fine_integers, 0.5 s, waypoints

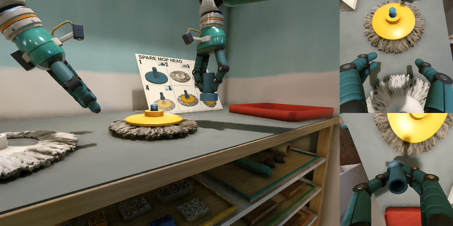R 485 -397 116, -1 0 -100, 99 -10 -1, 20, tips 0 -19 144, 12 18 146, -12 18 146. L 544 -102 81, 3 -59 -81, -100 3 -6, 83, tips 0 51 146, 12 -49 146, -12 -50 147. Base. Camera 165 -51 106, 82 -55 -14, -56 -83 0
48470,-39654,11612,-23300,-21018,65,1999,0,-1913,14417,1152,1835,14599,-1151,1756,14602,54447,-10233,8070,18288,-19204,6616,8323,0,5079,14604,1151,-4933,14621,-1151,-4975,14689,0,0,0

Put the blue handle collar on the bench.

45514,-44388,10104,-24684,-19390,5,572,0,641,13116,1151,-410,13694,-1151,-514,13612,53625,-3946,8847,20154,-20697,3957,7315,0,4312,14555,1151,-4272,14687,-1152,-4241,14638,0,-1,0
